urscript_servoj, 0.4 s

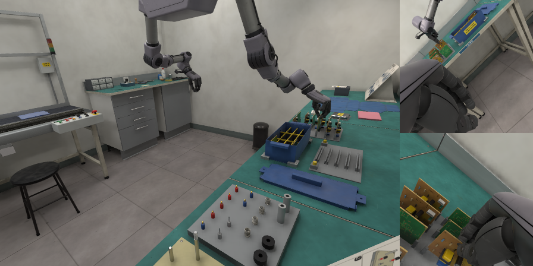R joints 16 9 49 -35 -63 98, 465 -476 105, 0 -6 -100, 10 -99 6, 0, tips 15 41 123, 21 52 125, 5 51 124, -12 41 58, -27 38 53. L joints 8 26 86 68 -96 -95, 408 324 196, 5 -9 -99, 10 99 -9, 8, tips 15 -35 124, 21 -58 125, 5 -58 125, -11 -40 66, -27 -38 59. Torso joints 707. Base. Camera -670 -659 427, 69 62 -36, 65 -76 -6
servoj([0.2756, 0.1632, 0.8472, -0.6127, -1.1081, 1.7124]) # right
rq_move(255) # right
set_thumb([0.015, 0.041, 0.123]) # right
set_index([0.021, 0.052, 0.125]) # right
set_middle([0.005, 0.051, 0.124]) # right
set_ring([-0.012, 0.041, 0.058]) # right
set_little([-0.027, 0.038, 0.053]) # right
servoj([0.1403, 0.4563, 1.4972, 1.1925, -1.6724, -1.6551]) # left
rq_move(234) # left
set_thumb([0.015, -0.035, 0.124]) # left
set_index([0.021, -0.058, 0.125]) # left
set_middle([0.005, -0.058, 0.125]) # left
set_ring([-0.011, -0.040, 0.066]) # left
set_little([-0.027, -0.038, 0.059]) # left
set_torso([0.707])
set_base([0.000, 0.000, 0.0000])

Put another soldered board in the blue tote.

servoj([0.2268, 0.1797, 1.0532, -0.5485, -1.2364, 1.6142]) # right
rq_move(254) # right
set_thumb([0.020, 0.073, 0.106]) # right
set_index([0.019, 0.034, 0.116]) # right
set_middle([0.005, 0.037, 0.116]) # right
set_ring([-0.012, 0.042, 0.056]) # right
set_little([-0.027, 0.040, 0.051]) # right
set_thumb([0.015, -0.036, 0.124]) # left
set_index([0.021, -0.059, 0.125]) # left
set_little([-0.028, -0.038, 0.059]) # left
set_base([0.000, 0.000, -0.0002])
